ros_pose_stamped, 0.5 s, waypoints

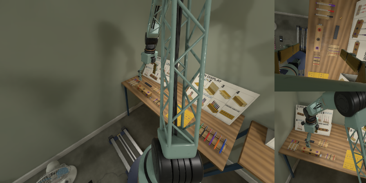R 583 -413 218, 0 0 -100, 0 -100 0, 176. Camera 45 157 721, 58 -47 -67, -63 -78 0
pose: {position: {x: 0.5831, y: -0.4129, z: 0.2177}, orientation: {x: -1.000, y: 0.000, z: 0.000, w: 0.000}}
gripper: {position: 0.1759}

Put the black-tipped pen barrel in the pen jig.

pose: {position: {x: 0.5832, y: -0.4130, z: 0.1863}, orientation: {x: -1.000, y: 0.000, z: 0.000, w: 0.000}}
gripper: {position: 0.1760}
